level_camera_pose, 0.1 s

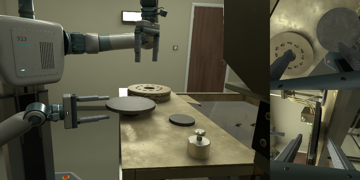R -116 236 700, 92 0 38, 0 100 0, 71. L 57 39 841, 0 100 0, -63 0 -77, 128. Camera 272, 1 22 98, 100 -2 0
R471559425592500538500600500071 L514510460500600500437500423128

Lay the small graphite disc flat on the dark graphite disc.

R464559421592500538500600500075
